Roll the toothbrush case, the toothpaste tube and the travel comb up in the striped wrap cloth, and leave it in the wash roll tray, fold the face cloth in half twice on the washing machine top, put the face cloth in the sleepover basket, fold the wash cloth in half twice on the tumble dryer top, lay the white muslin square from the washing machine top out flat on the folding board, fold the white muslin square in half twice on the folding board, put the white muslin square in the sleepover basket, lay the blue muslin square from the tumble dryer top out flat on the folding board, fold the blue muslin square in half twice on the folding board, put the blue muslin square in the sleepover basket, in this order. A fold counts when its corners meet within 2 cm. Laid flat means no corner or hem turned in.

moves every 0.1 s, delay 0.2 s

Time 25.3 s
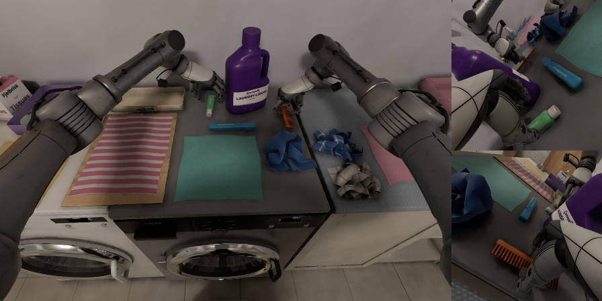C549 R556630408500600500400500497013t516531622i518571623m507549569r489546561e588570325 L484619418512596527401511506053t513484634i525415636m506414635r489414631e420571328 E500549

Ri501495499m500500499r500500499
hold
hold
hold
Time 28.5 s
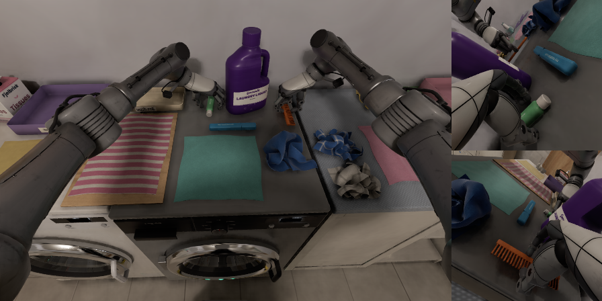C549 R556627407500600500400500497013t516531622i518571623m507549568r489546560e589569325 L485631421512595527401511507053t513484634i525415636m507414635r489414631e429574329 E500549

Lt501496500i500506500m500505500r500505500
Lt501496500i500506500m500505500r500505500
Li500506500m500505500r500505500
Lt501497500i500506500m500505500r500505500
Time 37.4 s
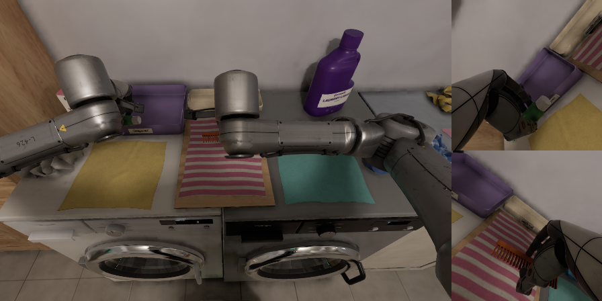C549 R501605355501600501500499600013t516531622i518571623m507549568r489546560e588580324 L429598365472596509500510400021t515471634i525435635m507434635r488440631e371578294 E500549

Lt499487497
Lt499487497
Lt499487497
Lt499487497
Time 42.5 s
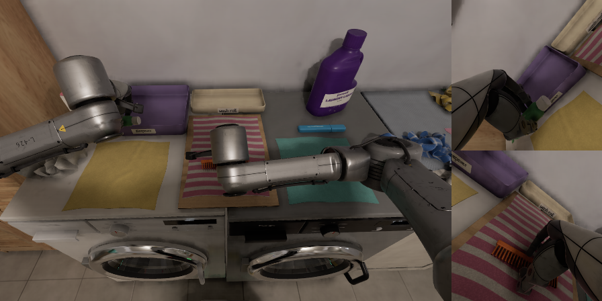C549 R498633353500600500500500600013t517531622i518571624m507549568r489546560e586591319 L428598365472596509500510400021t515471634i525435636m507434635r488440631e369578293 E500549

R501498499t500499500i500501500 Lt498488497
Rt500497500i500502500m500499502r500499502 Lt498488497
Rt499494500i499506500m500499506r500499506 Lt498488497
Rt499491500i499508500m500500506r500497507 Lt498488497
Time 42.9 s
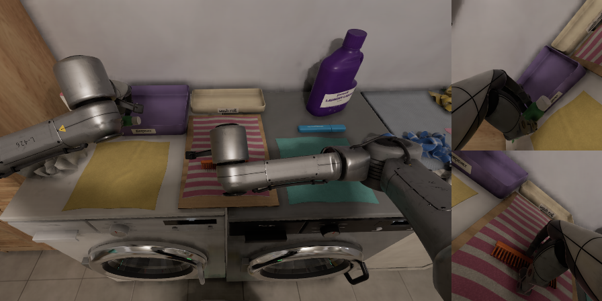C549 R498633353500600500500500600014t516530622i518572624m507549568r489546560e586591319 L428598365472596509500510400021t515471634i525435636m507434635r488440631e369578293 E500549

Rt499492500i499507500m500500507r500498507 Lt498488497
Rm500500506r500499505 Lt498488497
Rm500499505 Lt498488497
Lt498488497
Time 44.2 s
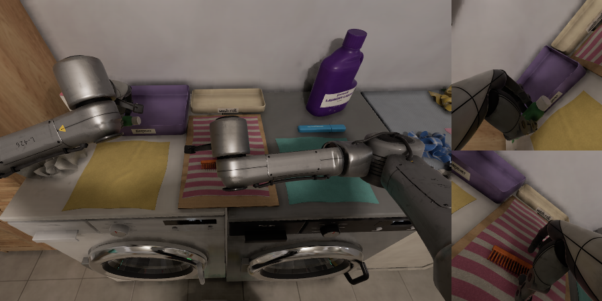C549 R498626353500600501500499600028t515520622i516582624m507547580r489543571e586589320 L428598365472596509500510400021t515471634i525435636m507434635r488440631e369578293 E500549

Lt498488496
R501499500 Lt498488497
R503498500 L502499498t498488497
R516492502e515493498 L511501495t498488497
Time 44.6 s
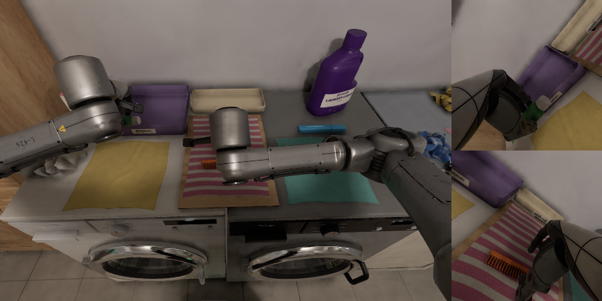C549 R498622353500600500500500600028t515520622i516582624m507547580r489543571e586586321 L428598365472595509500510400021t515471634i525435636m507434635r488440631e369578293 E500549

R532486505e530487495 L522504491t498488497
R542482507e539484491 L529506489t498488497
R544481507e540484488 L530507489t498488497
R543481507e538484486 L528507489t497488497
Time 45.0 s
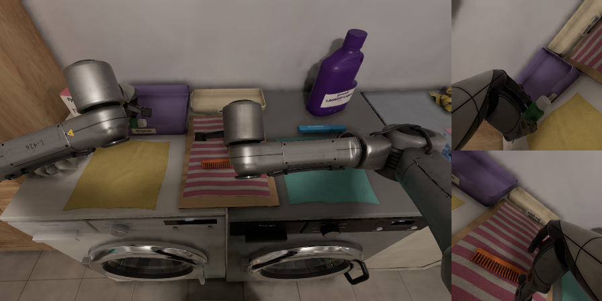C549 R507618355500600501500499600028t515520622i516582624m507547580r489543571e592583320 L434599363472596510500510400021t515471634i525435636m507434635r488440631e372580295 E500549

R542483507t500498500i500501500e536483485 L527508488t497488497
R541488509t500498501i500502501e536485482 L527508491t497488497
R541493512501501500500i500501500e534488480 L528508494t497488497
R542497515502501500500t499497503i500504503e532490478 L529507496t497488497
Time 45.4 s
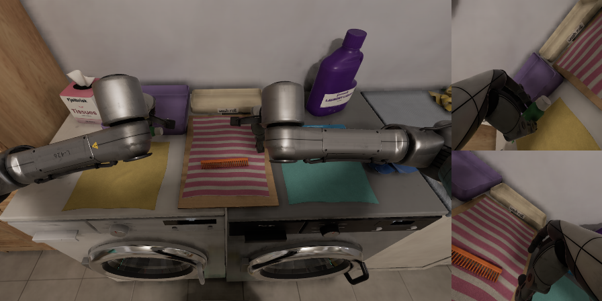C549 R524611358500600501500499600030t515519622i516582624m507547580r489543571e609577314 L446603359472595510500510400021t515471634i525435636m507434635r488440631e379585301 E500549

R541500517503500500500t500499501i500502501e530492477 L529507496t497488497
R541499517503500500500t499495504i500504504e528491477 L528507496t497488497e522505514
R542499517503500500500t500499501i500501501e526491477 L528508495t497488497e519495516
R542499516503500500500t499496504i500504504e524490477 L528507495t497488497e517487518
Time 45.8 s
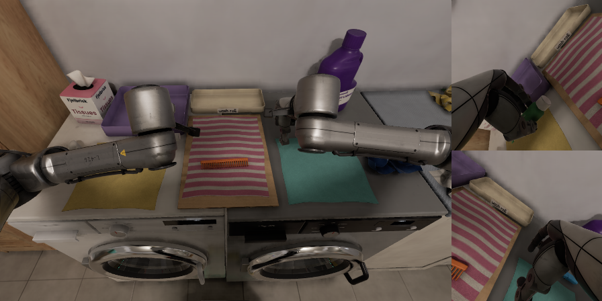C549 R541611365500600503501497600034t514517624i516586626m507547580r489543571e622572305 L457607357472595509500510400021t515471634i525435636m507434635r488440631e389590307 E500549

R542500516t500498502i500500501 L528507495t497488497e517484519
R542500516503500500500t499495504i500503504 L527507496t497488497e518485518
R541499516t499498502i500500501 L527506496t497488497e520485517
R541499516503501500500t499497502i500503503 L528506495t497488497e522487516
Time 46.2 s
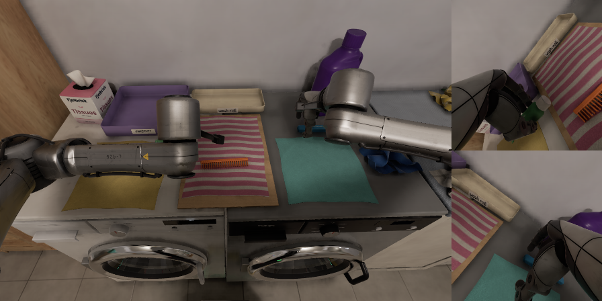C549 R559610373500600506500494600039t513513629i516589629m507547580r489543571e633567295 L469610356471595510500510400021t515471634i525435636m507434635r488440631e397586315 E500549

R540498516503501500500t500499502i500501501 L528507494t497488497e523488515
R540499516503500500500t499497503i500504504 L527508495t497488497e524492513
R538498516503500500500t499497502i500506503 L526507496t497488497e524494511
R525498510t499495501i500506502 L517504497t497488497e516496507
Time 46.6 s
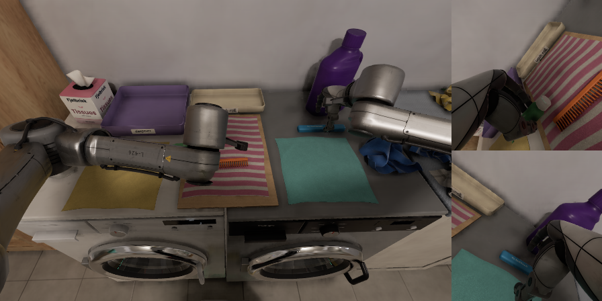C549 R577611380500600510501490600044t512509632i516592633m507547580r489543571e639563287 L481614354471595510500510400021t515471634i525435636m507434635r488440631e407580322 E500549

R509498503 L506500498t497488497
R499498499501500500500 Lt497488497
Rt500499500 Lt497488497
Rt500499500 Lt497488497
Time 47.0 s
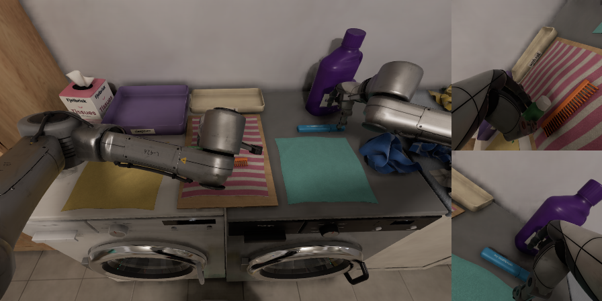C549 R586611384500599512501488599052t511504634i516598635m507547580r489543571e642561283 L487615353471595509500510400021t515471634i525435636m507434635r488440631e413578325 E500549

Lt497488497
R499500499 L499500499t497488497
R498500499 L498500499t497488497
Lt497488497
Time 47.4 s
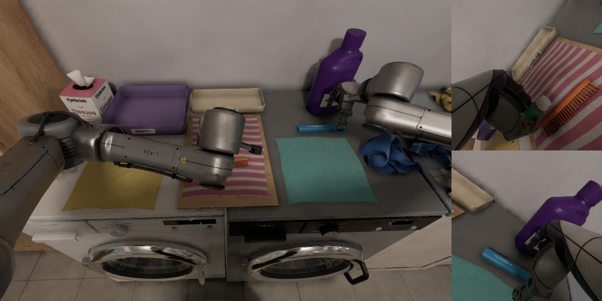C549 R586610384500599512501488599053t511503634i516598635m507547580r489543571e642561282 L487615353472595509500510400021t515471634i525435636m507434635r488440631e413578325 E500549

Lt497488497
Lt497488497
Lt497488497
Ri500501500m500500501 Lt497488497
Rt499497501i502504501m500501511r500499504 Lt497488497
Rt499492500i505509500m499508531r499500524 Lt497488497
Rt498489500i507510500m499536549r498526552 Lt497488497
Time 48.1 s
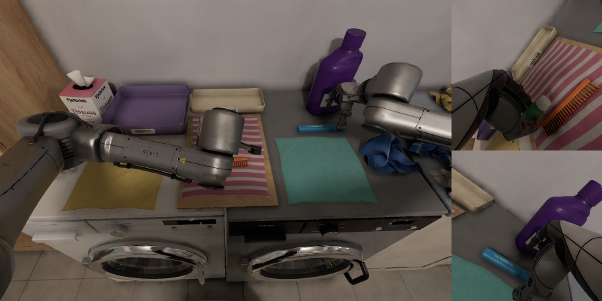C549 R585611384500599512501488599053t511503634i516599635m507547580r489543571e642561283 L487616353472595509500510400021t515471634i525435636m507434635r488440631e413579325 E500549

Rt499490499i506507500m500560541r498556553 Lt497488497
Ri504505499m501553521r500567531 Lt497488497
Rm501530503r501539508 Lt497488497
Rm501511499r501517498 Lt496488497
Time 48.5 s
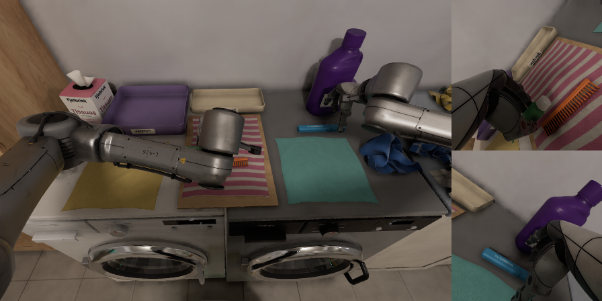C549 R585611384500599512501488599088t509492633i523610635m506581632r487567625e642561283 L487616353472595509500510400021t515471634i525435636m507434635r488440631e413579325 E500549

Rr501507499 Lt496488497
R499499499t501504501i500499500m500498500r500502499 L501500499t496488497
R499502500t500505501i501500500m500498500r500499500 L505501499t496488497
R499505502t500509502i500498500m500496500r500494500 L508502499500499500500t496488497e509499503
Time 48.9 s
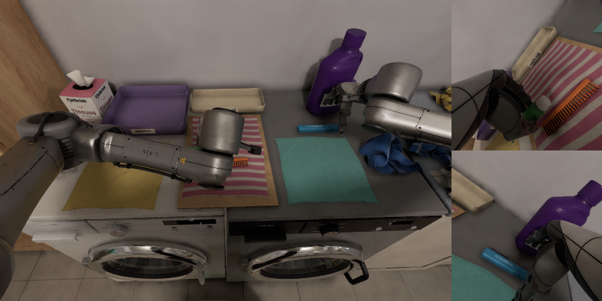C549 R585611384500599512501488599104t509490633i525611635m507612635r489610631e642561283 L487616353472595509500510400021t515471634i525435636m507434635r488440631e413579325 E500549

R499506503500499500500t500502500i500502499r500499500 L509503499t496488497e511497504
R499505502t500503500i500499499m500494501r500496500 L510503499500499500500t496488497e511497504
R498505502t500501499i500498498m500494500r500495500 L509502500t496488497e511499503
R498505502499499499500t501504499i500497498m500495500r500492500 L509502499t496488497e510499503
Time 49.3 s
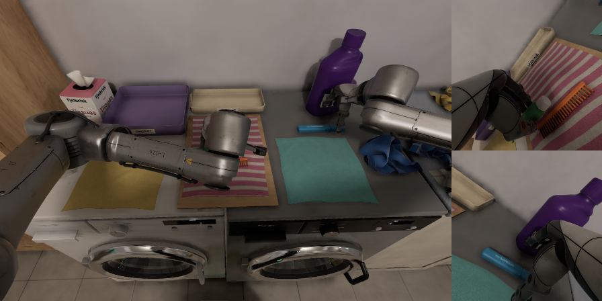C549 R585613385500599512500488599093t510497635i525605637m507608635r489607631e641562283 L490617353471595509500509400021t515471634i525435636m507434635r488440631e416578326 E500549

R498506502t501507500i500497498m500495500r500495500 L509503499500499500500t496488497e510500503
R499505502t501505500i500496499m500495500r500495500 L509503500t496488497e511501502
R499505502t501505500i500496500m500495500r500495500 L509503499501499499500t496488497e511500502
R499505502t501506500i500493500m500494500r500493500 L509503499t496488497e510499502
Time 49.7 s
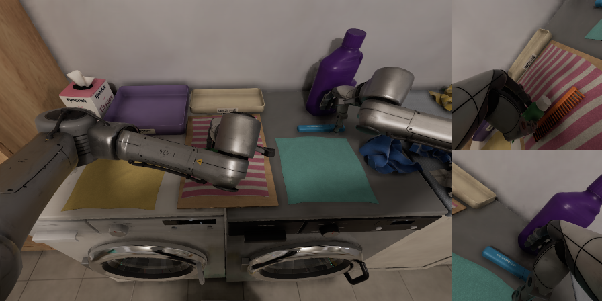C549 R585616386500599511499489599084t511501634i524601636m507601635r489600631e640564285 L495618354471595508502509400021t515471634i525435636m507434635r488440631e421578327 E500549

R499505502500499500500t501504500m500495500 L509502499500499500500t496488497e511494504
R499505502t501505500i500493500m500493500r500494500 L509503499t496488497e511493504
R499505502t501507500r500495500 L508505499t496488497e509492504
R499509503t502510500i500493500m500493500r500495500 L506507499t496488497e507493503
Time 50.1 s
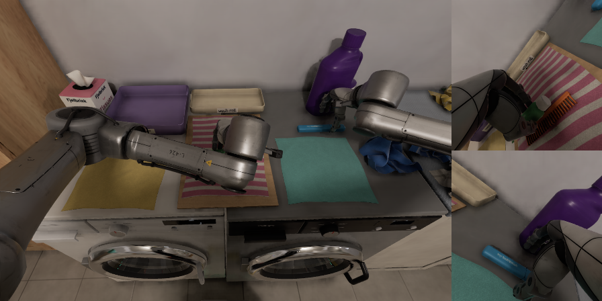C549 R585618388500599511498489599070t512508634i524593635m507594635r489593631e639565285 L499620354471595508503510401021t515471634i525435636m507434635r488440631e426577328 E500549

R499518505t501504500r500495500 L505507499t496488497e506493503
R498521504t501503500i500495500m500495500r500495500 L504506499t496488497e505496502
R499512502t500503500i501496500m500495500r500495500 L502502499t496488497e503498501
Ri500498500m500499500r500497500 Lt496488497
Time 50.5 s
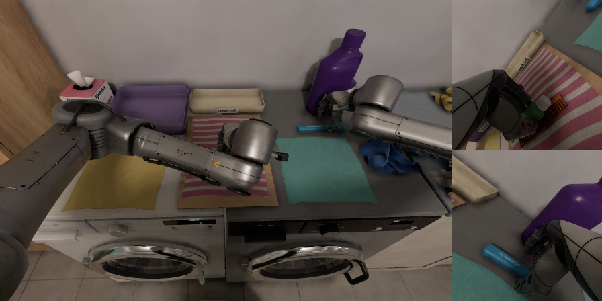C549 R585624389500599510498490599054t513517634i524586635m507587635r489587631e638568286 L502623354471595508503510401021t515471634i525435636m507434635r488440631e429574329 E500549

Rt500499500i500499500m500499500r500499500 Lt496488497
Rt500499500 Lt496488497
Rt500504500i500497500m500498500 Lt496488497
Rt500501500i500499500m500499500 Lt496488497m499503499
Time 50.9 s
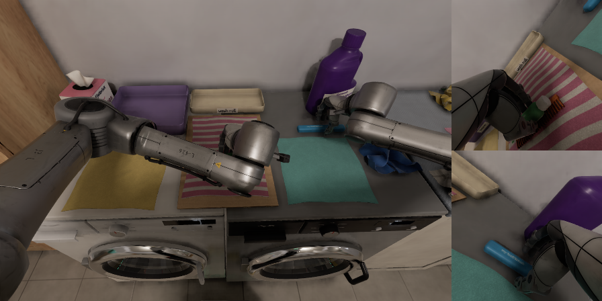C549 R585627390500599511498489599048t513519634i525583635m507583635r489582631e637571287 L503624354471595508503510401021t515471634i525435636m507434635r488440631e430574330 E500549

R499500499t500502500i500498500m500499500 L500501499t496488497e501497501
R499501499i500501500 L499502499t496488497e501493502
R499502499 L499502499t496488497e501491503
R499503499 L499502499t496488497e501490503
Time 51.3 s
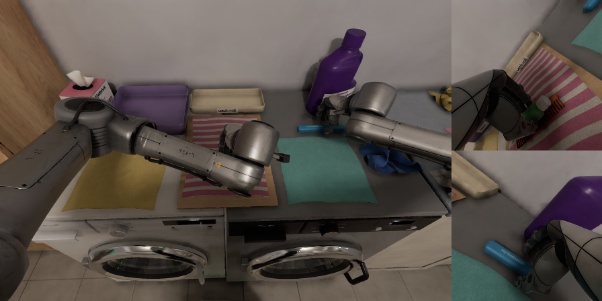C549 R585627390500599511498489599046t514520634i525581635m507582635r489583631e637571287 L503624354471595508503510401021t515471634i525435636m506434635r488440631e430574330 E500549

R499503499 L499503499t496488497e502492502
R499502499 L499503499t496488497e501491502
R499502499 L499503499t496488497e502492502
R499502499 L499503499t496488497e502490503
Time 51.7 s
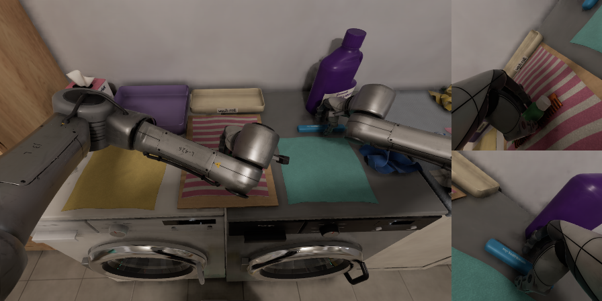C549 R585629390500599511498489599045t514520634i525582635m507582635r489583631e637572287 L503626354471595508503510401021t515471634i525435636m506434635r488440631e430570331 E500549

R499502499 L499503499t496488497e502492502
R499502499 L499503499t496488497m500502499e502492502
R499502500 L499503499t496488497e502491502
R499503500 L499503499t496488497e502492502
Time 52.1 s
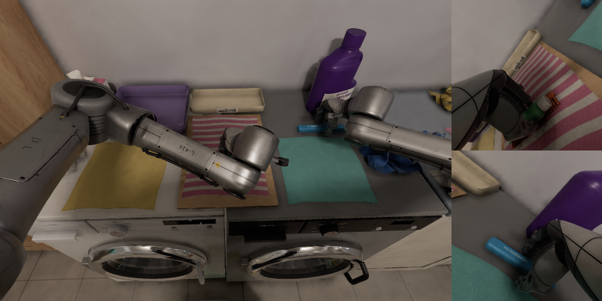C549 R585630390500599511498489599045t514520634i525582635m507582635r489583631e637572287 L503628354471595508503510401021t515471634i525435636m506434635r488439631e431566332 E500549

R499498499 L499498499t496488497e500501500
Lt496488497
Lt496488497
L499499499t496488497
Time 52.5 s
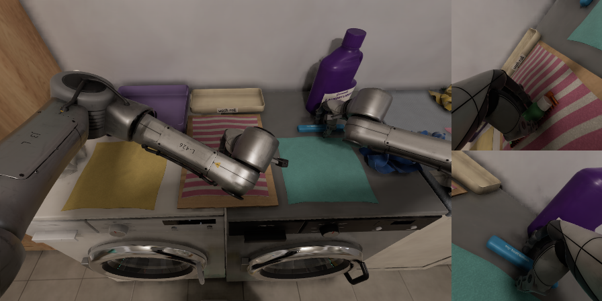C549 R585631390500599510498490599045t514520634i525582635m507582635r489583631e636573287 L503628354471595508503510401021t515471634i525435636m506434635r488439631e432563332 E500549

Lt496488497
Lt496488497
Lt496488497
R499500500499500500500 Lt496488497
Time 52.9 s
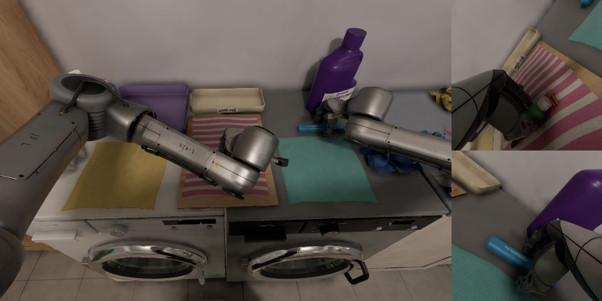C549 R585630390500599511498489599045t514520634i525582635m507582635r489583631e637573287 L503628354471595508503510401021t515471634i525435636m506434635r488440631e431564332 E500549

R499500500498499500500 Lt497490498i500507498e502494501
R499500500498499499500 Lt499496499i500503499m500501500e503488502
R499500500498500499500 Lt500500499i500499500m500499500r500499500e503488502
R499501500 L499499499t500501500
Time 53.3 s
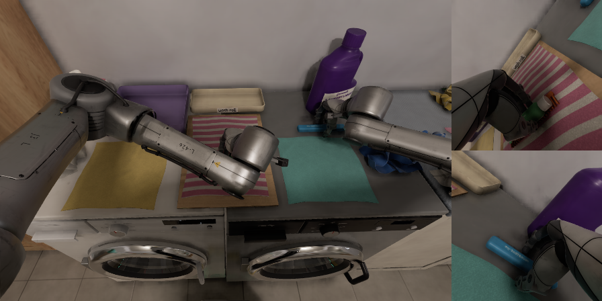C549 R585631391500600509497491600045t514520634i525582635m507582635r489583631e636572287 L503628354471595508503510401021t515471634i525435636m506434635r488440631e432563332 E500549

R499500501498500500500 Li499499500m500499500r500498500
Lt500501500i500499500m500499500
Lt500502500i500497500m500497500r500497500
Lt499505500i500492500m500492500r500492500
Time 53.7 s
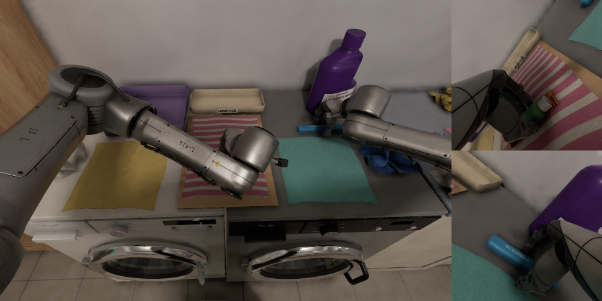C549 R585632391500600506497494600045t514520634i525582635m507582635r489583631e635572289 L503628354471595508503510401024t515473634i525434636m506433635r488438631e432560333 E500549

Lt499506500i500489500m500490500r500490500
Lt499504500r500490500
R499499499 Lt500501500r500490500
Lt500498500
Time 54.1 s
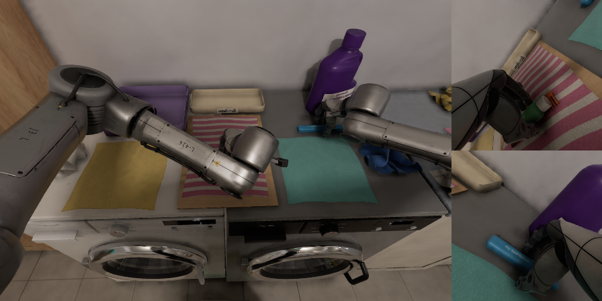C549 R585632391500600506497494600045t514520634i525582635m507582635r489583631e635572289 L503628354471595508503510401036t514478634i525426636m506425635r488431631e432560333 E500549

L498499499
hold
Rt500499500
hold
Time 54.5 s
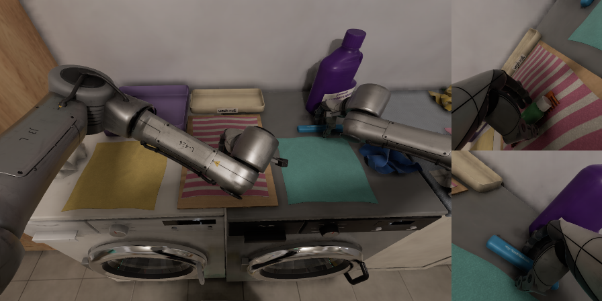C549 R585632391501600506497494600045t514520634i525582635m507582635r489583631e635572289 L503628354471595508503510401040t514478634i525422636m506422635r488421631e432560333 E500549

hold
Rt500503500i500497500m500497500r500497500
Rt501505500i500495500m500495500r500495500
Ri500495500m500495500r500495500
Rt501504500i500495500m500495500r500495500
Rt501504500i500495500m500495500r500495500
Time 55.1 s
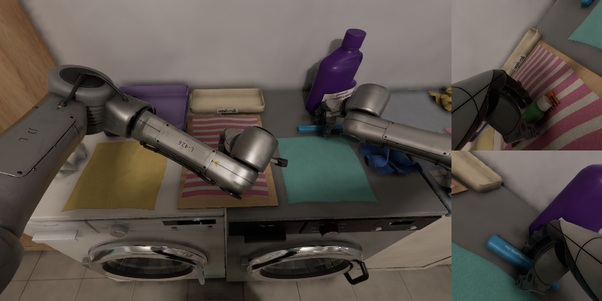C549 R585632391501600506497494600039t514523634i525578635m506578635r489579631e635572289 L502628354471595508503510401039t514477634i525422636m506422635r488421631e432560333 E500549

Ri500495500m500495500r500495500
Rt501504500i500495500m500495500r500495500
Rt501504500i500495500m500495500r500495500
Rt501504500i500495500m500495500r500495500
